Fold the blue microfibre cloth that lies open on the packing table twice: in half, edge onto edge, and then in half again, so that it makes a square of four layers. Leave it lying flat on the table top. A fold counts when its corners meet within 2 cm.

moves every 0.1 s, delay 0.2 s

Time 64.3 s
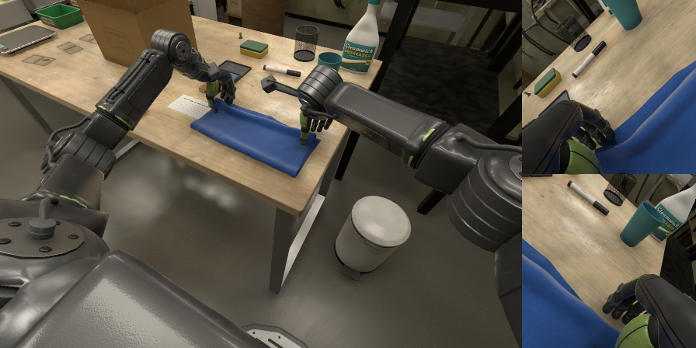C551 R531609373497600502537499593042t515518624i521575626m504575625r487576621l473578609e567553284 L471609405500600500439500421042t515482624i521425625m504425626r487424621l472422609e420581324

Rt500505500i500494500m500495500r500495500l500495500 Lt500495500i500505500m500506500r500505500l500506500
hold
Rt500505500i500494500m500495500r500495500l500495500 Lt500495500i500505500m500506500r500505500l500506500
Rt500504500i500494500m500495500r500495500l500495500 Lt500496500i500505500m500506500r500505500l500506500
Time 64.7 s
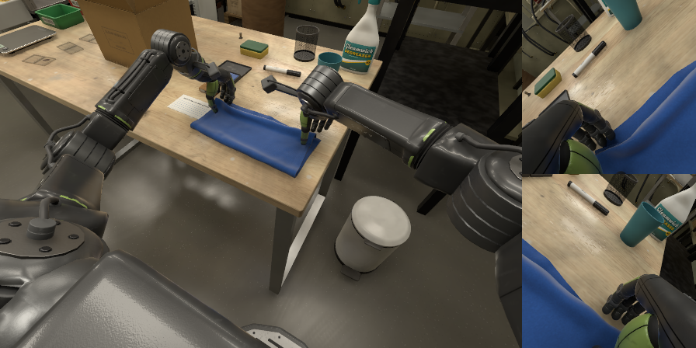C551 R531609373497600502537499593037t515521624i521572626m504573625r488573621l472575609e567553284 L471609405500600500439500421037t515480624i521427625m504428626r487427621l472425609e420581324

Rt500504500i500494500m500495500r500495500l500495500 Lt500496500i500505500m500506500r500505500l500505500
Rt500504500i500494500m500495500r500495500l500495500 Lt500496500i500505500m500506500r500505500l500505500
Rt500505500i500494500m500495500r500495500l500495500 Lt500495500i500505500m500506500r500505500l501505500
Rt500505500i500494500m500495500r500495500l500495500 Lt500495500i500505500m500506500r500505500l501505500
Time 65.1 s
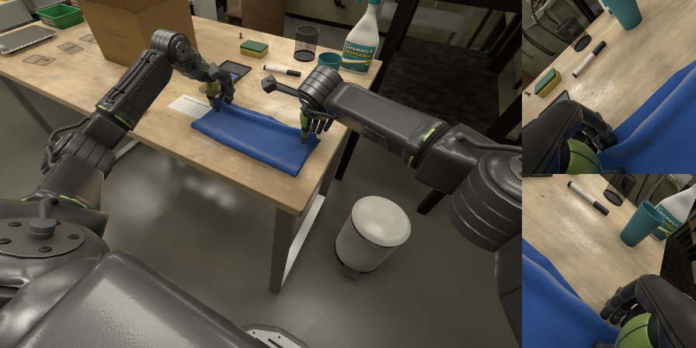C551 R531609373497600502537499593025t515525625i521565626m504567625r488567621l472569609e567553284 L471609405500600500439500421025t515475625i521434625m504435626r487433621l472432609e420581324

Rt500505500i500494500m500495500r500495500l500495500 Lt500495500i500506500m500506500r500505500l500505500
Rt500505500i500493500m500495500r500495500l500495500 Lt500495500i500506500m500506500r500505500l500504500
Rt500505500i500493500m500495500r500495500l500495500 Lt500495500i500506500m500506500r500505500l500505500
Rt499506500i500493499m500495500r500495500l500495500 Lt500494500i500506500m500506500r500505500l500505500
